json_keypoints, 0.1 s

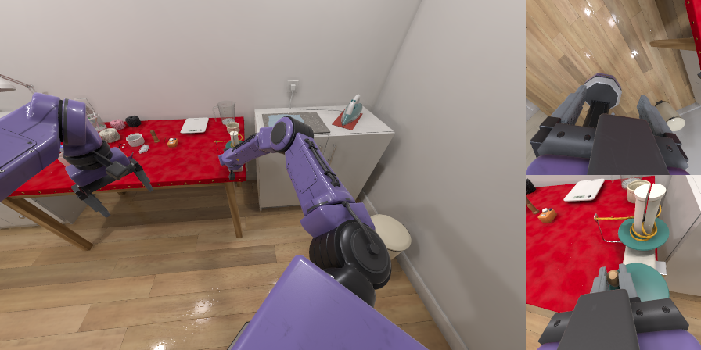R 716 -502 823, 74 -38 -55, -45 -89 1, 22. L 549 -58 1044, 0 0 -100, 0 -100 0, 94. Camera 103 -62 1395, 46 -55 -69, -77 -64 0
{"right": {"points": [627.3, -456.3, 888.3, 725.9, -483.8, 822.3, 706.9, -521.1, 822.7]}, "left": {"points": [549.3, -57.6, 1163.6, 549.3, -114.7, 1043.6, 549.2, -0.7, 1043.5]}}

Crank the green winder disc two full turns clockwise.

{"right": {"points": [630.1, -466.2, 887.6, 728.4, -495.2, 822.0, 710.2, -530.5, 822.4]}, "left": {"points": [549.1, -58.6, 1163.7, 549.0, -115.5, 1043.6, 549.0, -1.5, 1043.7]}}
